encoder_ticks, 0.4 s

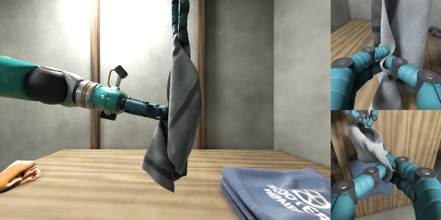R joints 147 40 -105 67 129 -92 51, 477 -41 1302, 24 -4 -97, 97 1 24, 0, tips 0 -6 146, 12 3 148, -12 4 147. L joints 81 69 -74 111 -20 18 -164, 472 8 1106, 21 -95 -24, -98 -21 0, 0, tips 0 4 144, 12 -3 145, -12 -7 146. Torso joints 484. Base. Head 0 0. Camera 198 0 1114, 100 0 0, 0 -100 0
3718,2501,858,2816,3520,997,2629,0,0,-6,146,12,3,148,-12,4,147,2966,2830,1206,3316,1825,2253,182,0,0,4,144,12,-3,145,-12,-7,146,484,0,0,2048,2047,2049

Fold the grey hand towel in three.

3718,2501,858,2816,3520,997,2629,0,0,9,139,12,-10,141,-12,-7,141,2966,2830,1206,3316,1825,2253,182,2,0,12,145,12,-12,146,-12,-12,146,484,0,0,2048,2046,2050
